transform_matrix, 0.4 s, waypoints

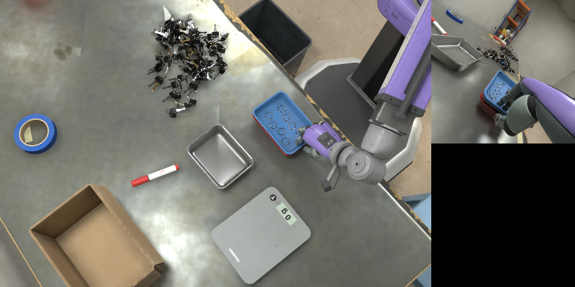R 481 55 47, 0 -22 -98, 0 -98 22, 12, tips 15 34 122, 23 61 123, 6 61 123, -8 31 78, -18 32 70. Camera 913 213 1196, -20 -25 -95, -80 60 1
matrix: 1.000 -0.005 -0.004 0.481 -0.005 -0.975 -0.221 0.055 -0.003 0.221 -0.975 0.047; gripper: 0.012; thumb: 0.015 0.034 0.122; index: 0.023 0.061 0.123; middle: 0.006 0.061 0.123; ring: -0.008 0.031 0.078; little: -0.018 0.032 0.070

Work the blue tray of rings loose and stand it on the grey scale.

matrix: 1.000 -0.004 -0.004 0.480 -0.005 -0.975 -0.221 0.049 -0.003 0.221 -0.975 0.047; gripper: 0.000; thumb: 0.015 0.042 0.122; index: 0.023 0.056 0.122; middle: 0.006 0.053 0.123; ring: -0.009 0.031 0.078; little: -0.018 0.033 0.070
